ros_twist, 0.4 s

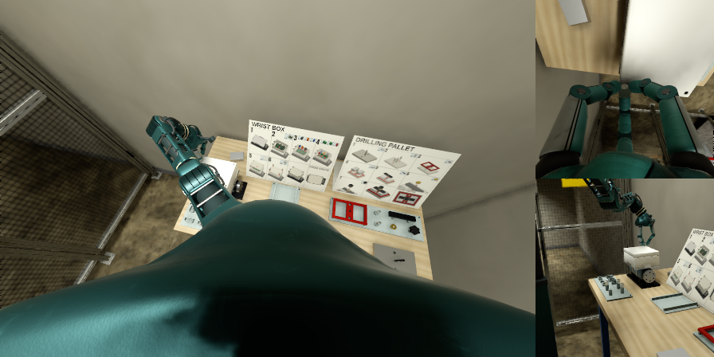R 552 317 178, 0 1 -100, -82 57 1, 14, tips 0 -16 152, 13 8 151, -13 7 152. Base. Camera 93 1 853, 45 1 -89, 1 -100 0

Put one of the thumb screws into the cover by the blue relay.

twist: {linear: {x: -0.001, y: -0.001, z: -0.001}, angular: {x: 0.38, y: -0.19, z: -2.14}}
gripper: {position: 0.001}
thumb: {thumb_x: 0.000, thumb_y: 0.000, thumb_z: 0.000}
index: {index_x: 0.000, index_y: 0.000, index_z: 0.000}
middle: {middle_x: 0.000, middle_y: 0.000, middle_z: 0.000}
cmd_vel: {linear: {x: 0.000, y: 0.000}, angular: {z: 0.000}}
